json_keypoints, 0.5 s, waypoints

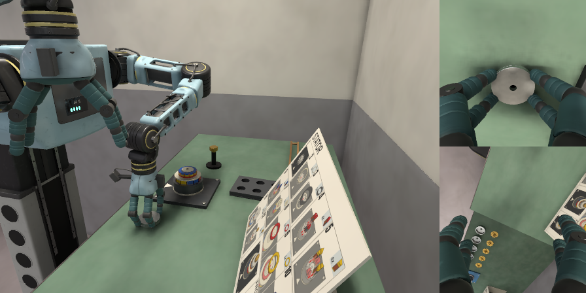R 341 -305 320, 0 0 -100, 88 47 0, 112, tips 19 -66 131, 19 66 131, -19 66 131, -19 -66 131. L 302 -56 17, 0 0 -100, -11 99 0, 39, tips 19 28 130, 19 -27 130, -19 -27 131, -19 28 130. Base. Camera 640 -625 451, -23 91 -35, 97 25 0
{"right": {"points": [341.3, -304.6, 440.4, 283.2, -335.6, 320.4, 399.5, -273.7, 320.4], "thumb": [18.6, -65.9, 131.1], "index": [18.6, 65.8, 131.2], "middle": [-18.6, 65.8, 131.2], "ring": [-18.6, -65.8, 131.2]}, "left": {"points": [302.5, -56.1, 137.0, 299.1, -26.7, 17.0, 305.3, -85.4, 17.0], "thumb": [18.6, 28.3, 130.3], "index": [18.6, -26.9, 130.5], "middle": [-18.6, -27.2, 130.6], "ring": [-18.6, 28.1, 130.3]}, "base": [0.0, 0.0, 0.000]}

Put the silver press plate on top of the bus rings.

{"right": {"points": [341.7, -304.9, 440.7, 283.6, -336.0, 320.7, 399.8, -274.0, 320.7], "thumb": [18.6, -65.8, 131.2], "index": [18.6, 65.7, 131.2], "middle": [-18.6, 65.7, 131.2], "ring": [-18.6, -65.7, 131.2]}, "left": {"points": [323.9, 21.6, 217.0, 316.4, 42.6, 97.0, 330.8, 0.7, 97.0], "thumb": [18.2, 13.7, 126.6], "index": [18.6, -2.9, 122.7], "middle": [-18.6, -3.3, 122.9], "ring": [-18.6, 4.4, 122.7]}, "base": [0.0, 0.1, 0.000]}
